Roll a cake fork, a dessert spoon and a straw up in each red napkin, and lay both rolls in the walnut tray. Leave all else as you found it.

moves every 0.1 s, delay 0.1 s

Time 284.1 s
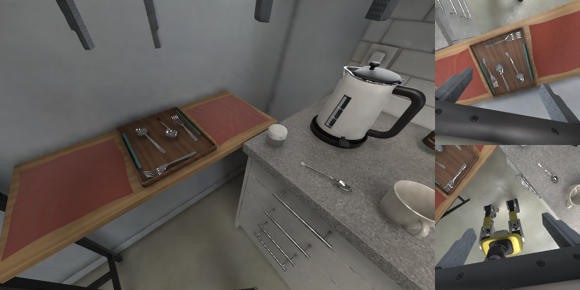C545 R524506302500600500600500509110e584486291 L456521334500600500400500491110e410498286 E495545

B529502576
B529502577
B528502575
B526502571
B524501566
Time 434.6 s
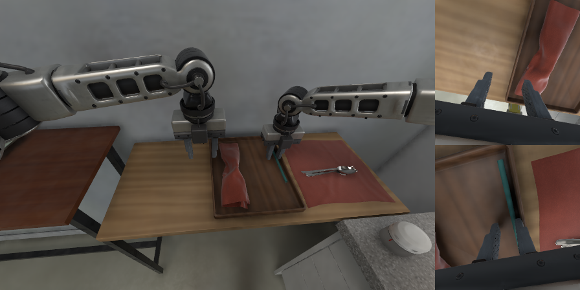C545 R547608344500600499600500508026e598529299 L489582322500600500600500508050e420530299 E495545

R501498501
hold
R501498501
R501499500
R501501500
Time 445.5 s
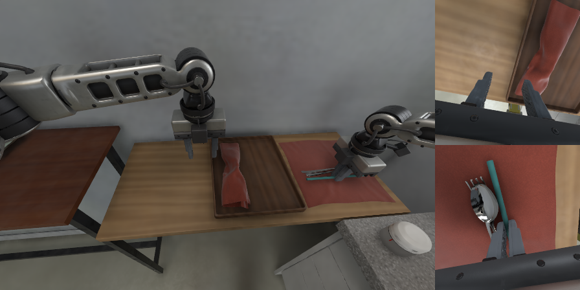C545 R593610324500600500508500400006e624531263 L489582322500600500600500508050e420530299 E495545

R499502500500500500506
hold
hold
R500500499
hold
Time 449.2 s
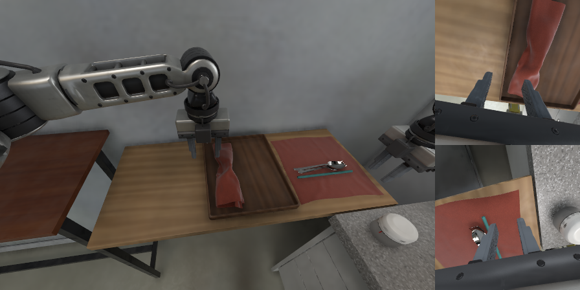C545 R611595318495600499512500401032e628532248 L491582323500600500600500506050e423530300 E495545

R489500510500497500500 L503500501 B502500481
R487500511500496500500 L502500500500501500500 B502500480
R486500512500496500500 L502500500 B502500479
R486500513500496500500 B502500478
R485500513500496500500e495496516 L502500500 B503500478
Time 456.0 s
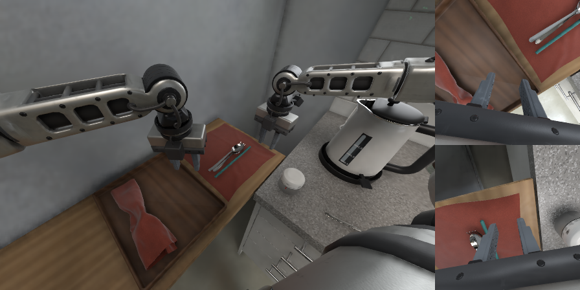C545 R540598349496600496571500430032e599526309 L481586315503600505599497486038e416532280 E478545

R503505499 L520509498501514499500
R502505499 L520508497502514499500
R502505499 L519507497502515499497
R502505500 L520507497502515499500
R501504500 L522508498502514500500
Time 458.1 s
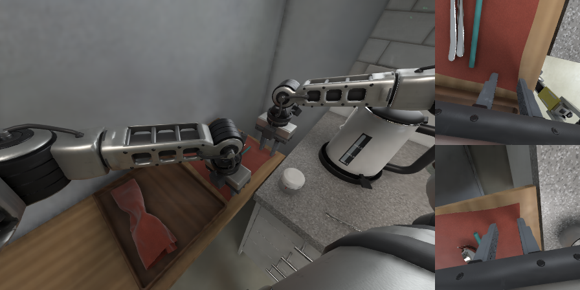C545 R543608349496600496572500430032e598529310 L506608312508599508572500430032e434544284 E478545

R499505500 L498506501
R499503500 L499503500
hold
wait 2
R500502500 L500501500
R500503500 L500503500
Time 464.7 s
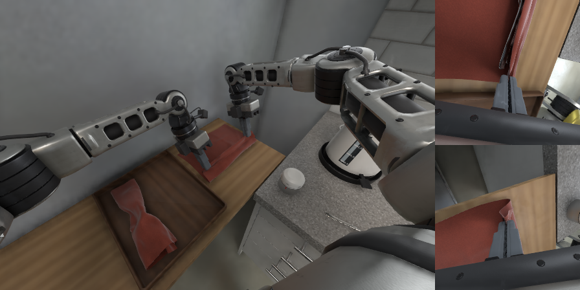C545 R526602365525592468566460436002e554532328 L490602328537591480565459436002e426549281 E478545

R495507505498500498500 L496506504498500498500
R495508504499499499500 L496505505
R497507502 L497505503
R498505501500500500508 L497505502500500500514
R499502502 L498503502500500500508
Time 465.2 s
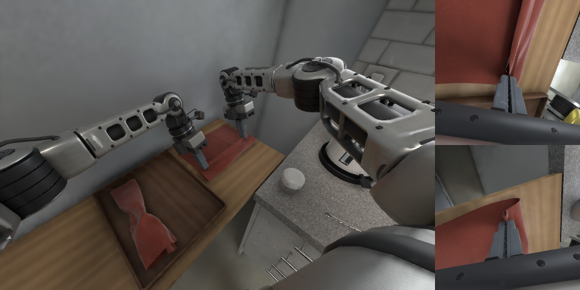C545 R524606367528590466565456438005e547536328 L488605330540589478564456437002e428550281 E478545

R498501502
hold
R498500501 L499500501
R499500501
L500500500
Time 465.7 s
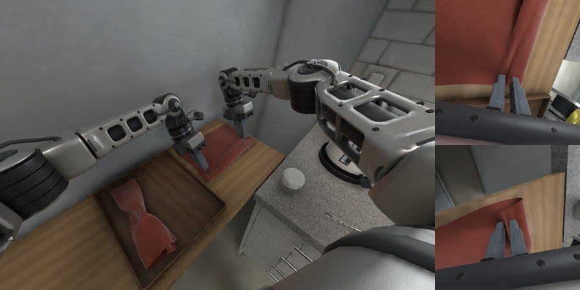C545 R523606368527590466565457437010e545537328 L487606331540589478564456437010e428550282 E478545

hold
hold
R498498502501500501505 L498498502501500502505
R496495504503500503507 L495496505503500503506
R493492507505500505500 L492493508505500505500
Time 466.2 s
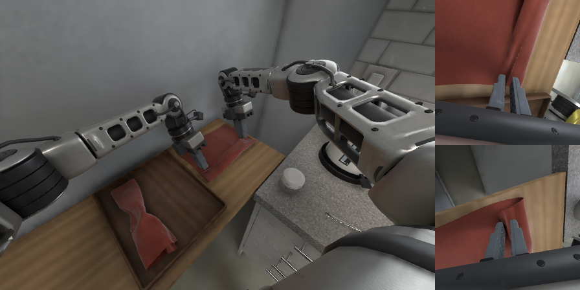C545 R523605369526591467565458437017e546536328 L487605331538590479565458437016e428549282 E478545

R490492510507500506505 L489491511506500507505
R487493513508501508500 L487492514507500508500
R486495515508500509505 L485494516508500509506
R484496516509500509500 L485496517509500509500
R483497517509500509503 L485497518509500509503
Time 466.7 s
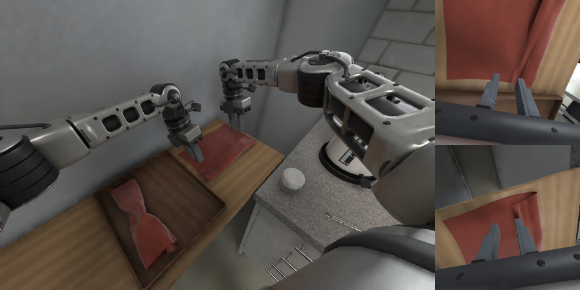C545 R516602375513597480570476432027e550533328 L480601339525596492570476432027e427543283 E478545

R483500518508500509500 L483501518509500509500
R482504519508500508500 L482505518509500508500
R484508517507500507500 L484508516507500507500
R487511513506500505500 L487510513505500506500
R492511508503500503500 L493510509
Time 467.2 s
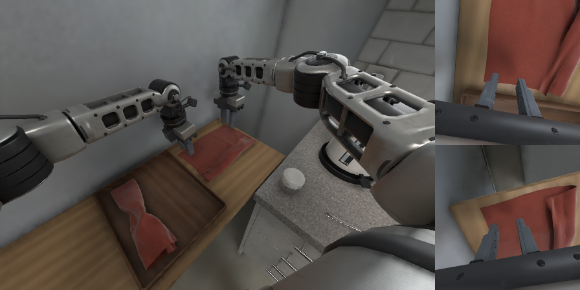C545 R507604384499600494571497430030e546535328 L472603348510599506572497430030e428541283 E478545

R496508504501500502505 L496509505501500501505
R498505501 L498505502
R500502501501500500497
L500500500501500500497
hold
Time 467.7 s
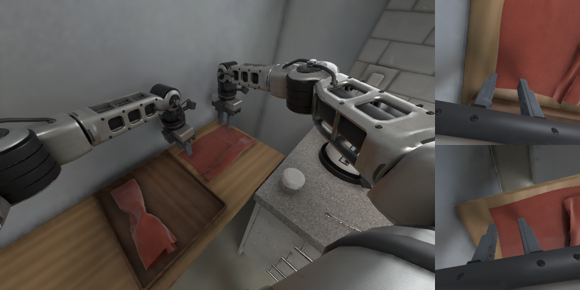C545 R506607386497600496571500430032e545537328 L470606350508599508572500430034e429542283 E478545

L500500500500500500500
hold
hold
R500503500 L500503499
R499506500 L499506499
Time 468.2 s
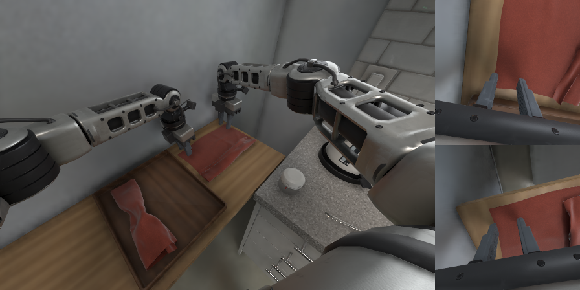C545 R506607386497600496571500430032e545537328 L470607350508599508571500430032e429543283 E478545

R499507500 L499507500
R500504501 L499505500
R500502500
hold
L499500500
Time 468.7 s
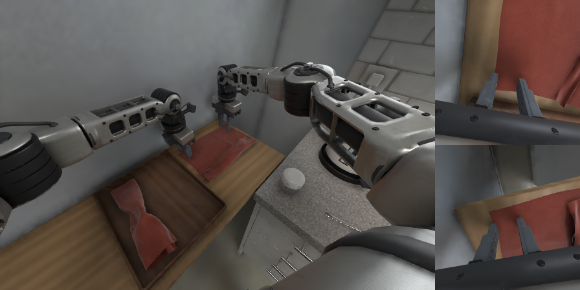C545 R505609386497600496572500430032e544538328 L470609349508599508571500430032e429544283 E478545

hold
hold
R500502500 L501501500
R500503500 L501503500
R500503500 L500504500
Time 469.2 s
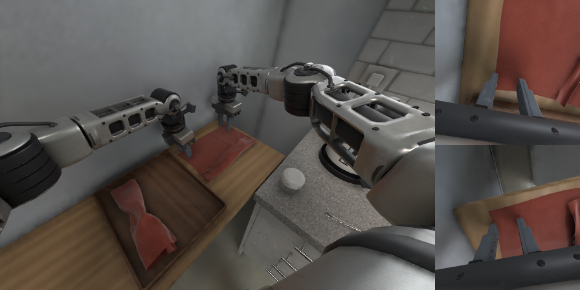C545 R506610386497600496571500430032e543539328 L470609349508599508571500430032e429544283 E478545

R500503500 L500504501
R500504500 L500503501
R500503500 L501503500
R500503500
hold
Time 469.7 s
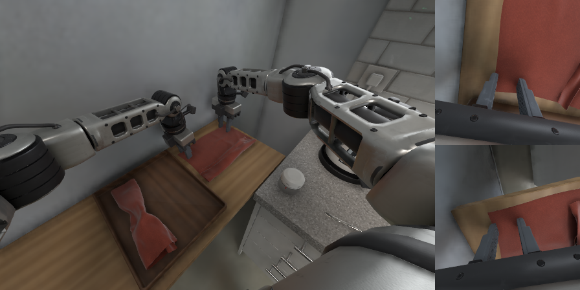C545 R506611386497600497571500430032e543539328 L470611350508599509572500430032e429545284 E478545

hold
R500504500499500500494 L501503500500500500494
R501504499 L502504499
R502504498499500500497 L502504499499500500494
L502504498
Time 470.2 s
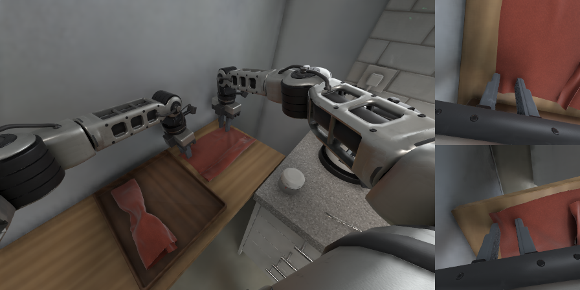C545 R506611386496600496571500430023e543539328 L470611350508599509572500430022e430544284 E478545

R502504498500500500495 L501503498500500500497
L501504498
R503504498499500499497 L502504499500500500495
R503504498 L502504498
R503504498499500500495 L502504498499500500497
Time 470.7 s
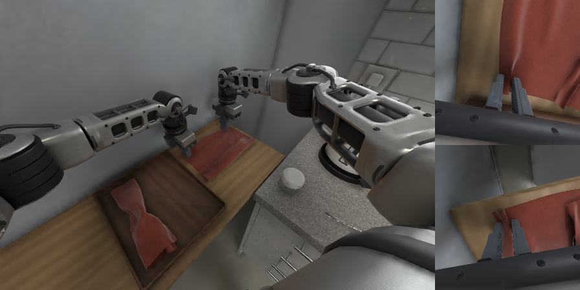C545 R506611386497600497571500430016e545539328 L471611349508599509571500430014e429544283 E478545

hold
R503504498500500500497 L501503498500500500497
L502504498
R503504498499500499497 L502504498499500500497
R503504498 L502504498
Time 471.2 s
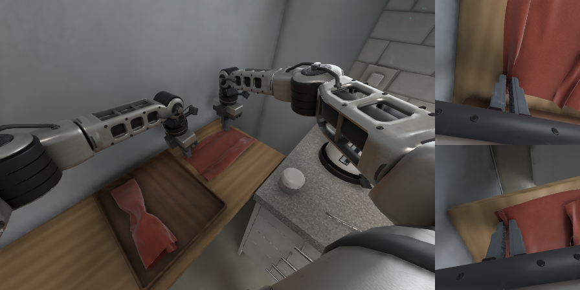C545 R507611385496600497571501430006e547538328 L471610348508599509571501430006e429544283 E478545

R503504498 L502504498
R503505498
L501504498
hold
hold
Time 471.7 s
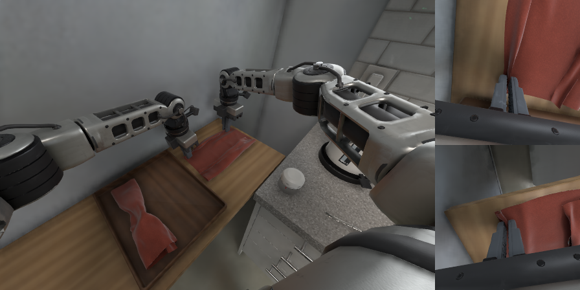C545 R507611384496600497571500430006e548538328 L472611348508599508571500430006e429544283 E478545

hold
R502502498 L501501499
R503499497499500500500 L501499499
R503495497 L502494499
R502490497 L502489498
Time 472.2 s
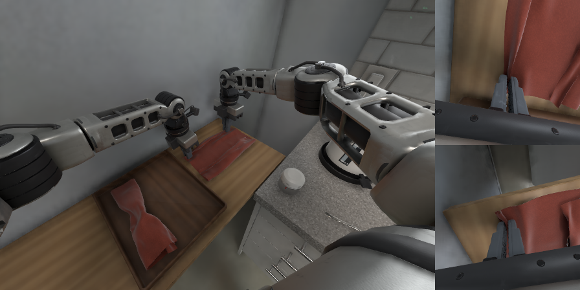C545 R508610383497600496571500430006e550537328 L472610347508599508571500430006e428544283 E478545

R502486497 L502486497501500500500
R504486496 L502486497
R505487496500500501500 L504486497
R505487496501500502500 L506487496501500501500
R507487494 L506487494
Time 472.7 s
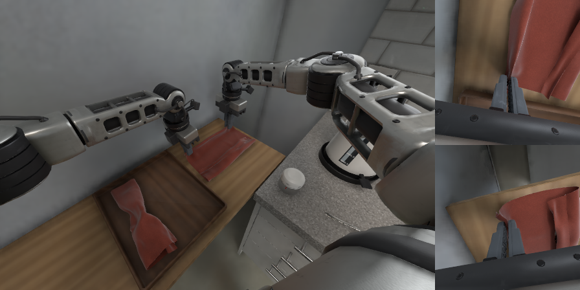C545 R510603381496600496572501430006e557532328 L474603346508599509571501430005e426540283 E478545

R508487493501500501500 L506489493501500501500
R508490493501500501500 L507490493501500501500
R508492493501500501500 L508491493501500501500
R509493492501500502500 L508492491501500502500
R509492491501500502500 L508493490502500502500
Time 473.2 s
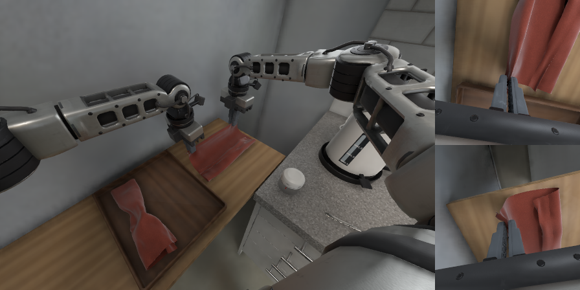C545 R514597377493600499571504430006e568529326 L478597342506599512572504430005e425536283 E478545

R509492490501500502500 L510494490502500502500
R509494490502500502500 L510496491
R510497490 L511497491501500502500
R510498490501500501500 L511498490502500502500
R510499490502500502500 L510499490502500502500
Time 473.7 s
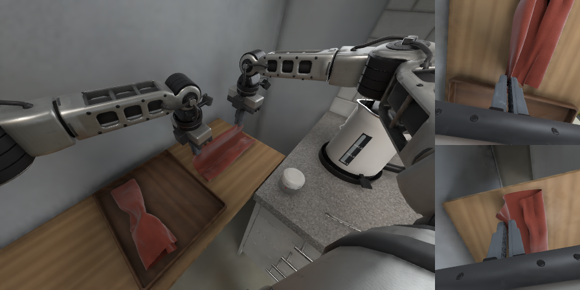C545 R519594372490599502571509430006e578527322 L483594336502599515571509431005e426534284 E478545

R510499490502500502500 L509500491
R511500490501500502500 L510500490501500501500
R510500490501500502500 L510500489502500502500
R510501490502500502500 L510501490502500502500
R511502490 L510503490502500502500
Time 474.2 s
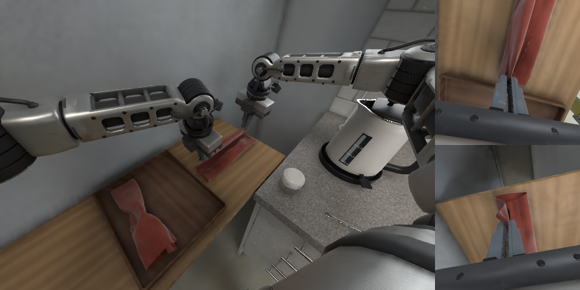C545 R525594367486599505571514431006e588527317 L489594331499598518571514431005e428533284 E478545

R510505490502500502500 L510505490502500502500
R509507491502500502500 L509506491502500502500
R510509491502500502500 L509507491502500502500
R509509492501500502500 L509508491502500502500
R508508493501500502500 L508508492501500502500
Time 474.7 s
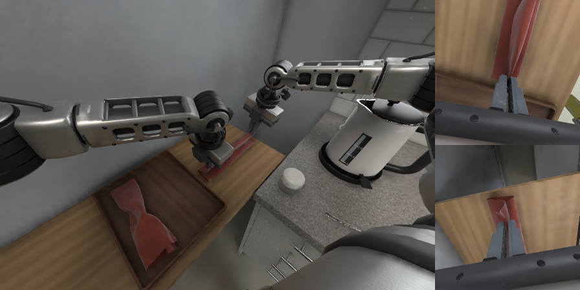C545 R530597361482598509570519431006e596529312 L494597326495597522571519432005e432534285 E478545

R507507494502500501500 L506507494501500502500
R505506496501500501500 L505506496
R504505498 L503504497501500500500
R502503499500500500500
R501501499501500500500
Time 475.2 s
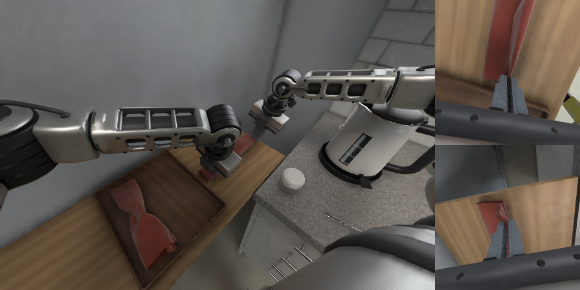C545 R533600359480597511570521432006e599530309 L497600323493597524570522432005e434535285 E478545

hold
L501500500
hold
hold
R500500499 L501501499500501501500
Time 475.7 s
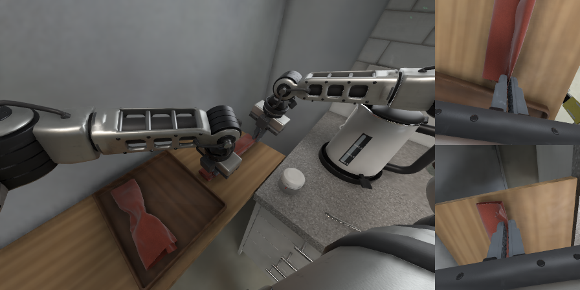C545 R533601359480597511570522432006e599530309 L497600323493597524570522432005e434535285 E478545

R502501498 L502502497
R503503497501500501500 L503503496501500501500
R503504496 L505504495501500501500
R504504495501500501500 L505504494501500501500
R505504495501500501500 L505504494501500501500
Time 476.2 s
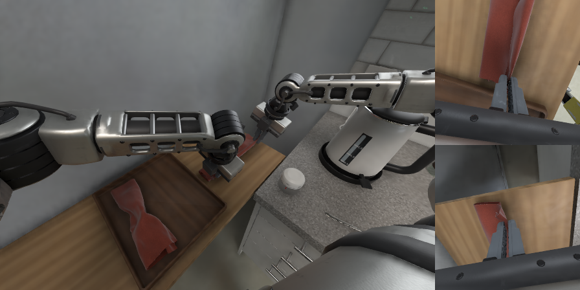C545 R534602358479597512570524432006e601531307 L499602321492596525569524432005e436535286 E478545

R505504496501500501500 L505504495501500501500
R504504496 L505504496
R503504497 L503503497500500501500
R502503498 L502502497
hold
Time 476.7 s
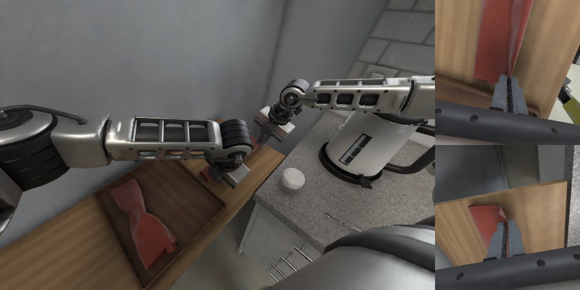C545 R537604355478597514569525432006e603531305 L501604319490596526569526432005e438536286 E478545

R500500500501500500500
hold
hold
hold
hold
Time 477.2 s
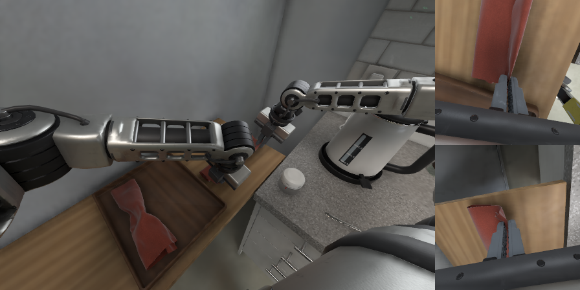C545 R537604355478597514569526433006e604531305 L501604319490596526569526432005e438536286 E478545

R501500499 L501500499501500500500
R503499499500500501500 L502500499
R503499499 L502500498
R503498498500500501500 L502499498501500501500
R502499498501500501500 L502499498
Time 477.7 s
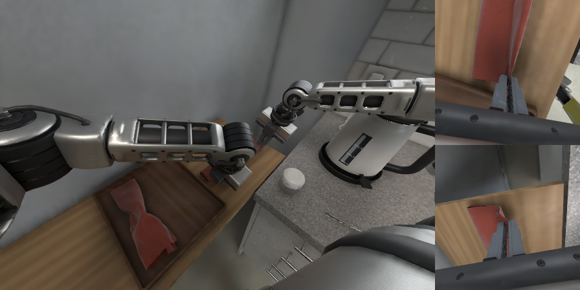C545 R538604355477596514569526433006e605532303 L502604318490596527569527433005e439536286 E478545

R502499498501501501515 L502499498501500500515
L501500499500500500500
R501500500500500500500
R500500500
R500500500500500500505 L500500500500500500506
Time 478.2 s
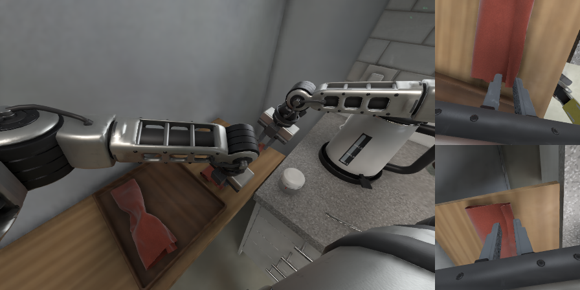C545 R539603354476596515568528432021e606532302 L502603318489595528569528433020e440536286 E478545

R500498499 L500499499
R501497499 L500498499
R501498499
hold
hold
